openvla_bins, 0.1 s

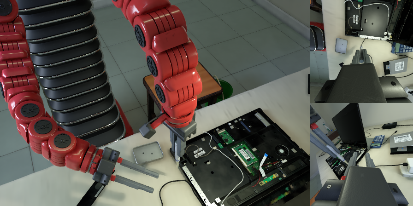R -9 196 664, 93 36 5, -35 92 -15, 26. L 60 121 696, 7 66 75, 64 55 -54, 10. Camera 763, -1 -66 -75

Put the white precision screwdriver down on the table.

124 127 130 114 116 127 82 124 130 125 130 153 154 0
